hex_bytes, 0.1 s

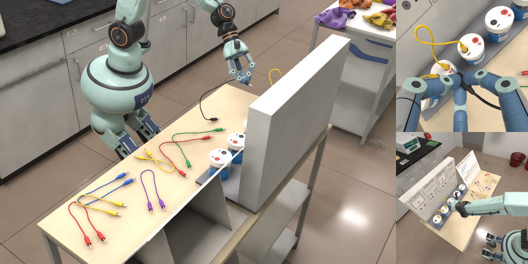R 190 765 1309, 34 73 -59, -81 55 21, 7, tips 0 -10 143, 12 4 144, -12 4 144. Base. Camera 984, 1 61 79, 100 -2 0

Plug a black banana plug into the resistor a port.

7C577980780E88D778FFF800800800800800800800800800800800800
